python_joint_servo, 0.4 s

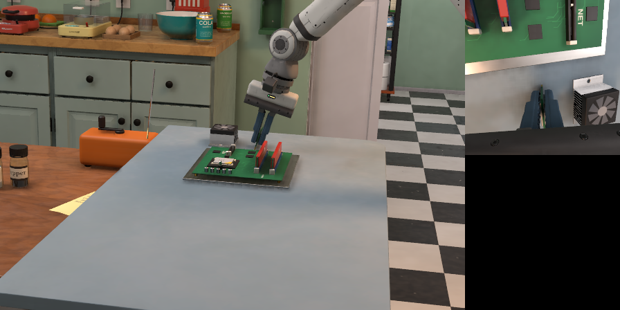R joints 10 35 99 9 32 65, 664 -87 26, 26 4 -97, 96 14 26, 6. Torso joints 455. Camera 199 1553 480, 29 -91 -28, -95 -31 3
arm.servo_j([0.173, 0.615, 1.720, 0.158, 0.562, 1.132])
arm.gripper.move(0.006)
torso.move(0.455)

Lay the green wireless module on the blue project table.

arm.servo_j([0.173, 0.616, 1.722, 0.158, 0.559, 1.132])
arm.gripper.move(0.030)
